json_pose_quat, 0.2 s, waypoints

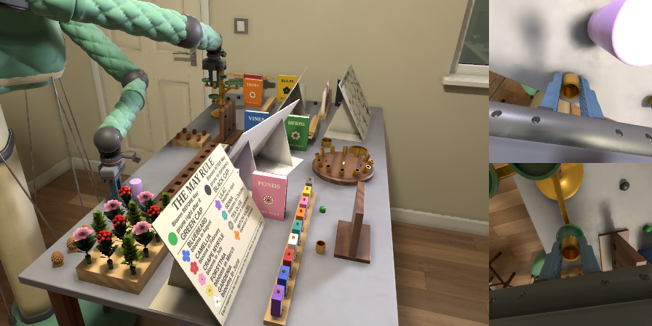R 827 315 207, 0 0 -100, 76 -66 0, 26. L 255 -236 23, 0 0 -100, -44 -90 0, 27. Base. Camera 208 -1458 750, 36 81 -47, 92 -40 0
{"right": {"position": [0.827, 0.315, 0.207], "rotation": [0.000, 0.910, 0.415, 0.001], "gripper": 0.026}, "left": {"position": [0.255, -0.236, 0.023], "rotation": [0.002, 0.975, -0.223, 0.000], "gripper": 0.027}, "base": [0.000, 0.000, 0.000]}

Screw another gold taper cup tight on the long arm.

{"right": {"position": [0.828, 0.315, 0.195], "rotation": [0.000, 0.908, 0.419, 0.001], "gripper": 0.017}, "left": {"position": [0.255, -0.237, 0.023], "gripper": 0.017}}
